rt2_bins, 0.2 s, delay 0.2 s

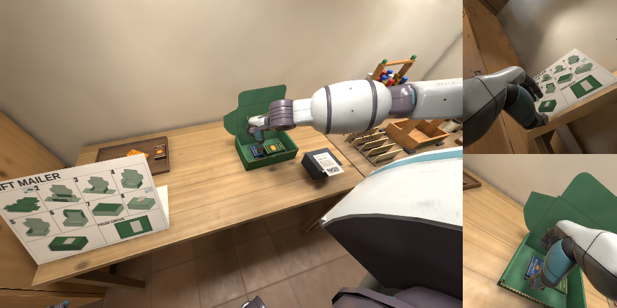R 562 -446 897, 1 1 -100, 95 -31 0, 82, tips 21 7 153, 30 110 155, 6 110 155. L 385 319 849, 85 -18 -50, -49 11 -87, 44, tips 21 -26 153, 30 -90 155, 6 -90 155. Base. Head -35 49. Camera 172 -44 1449, 53 -37 -76, -57 -82 0

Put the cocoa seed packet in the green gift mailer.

0 144 173 130 128 128 128 73 128 128 128 128 128 128 128 128 128 128 128 128 128 128 128 161 128 128 128 128 128 128 128 128 128 128 128 128 128 128
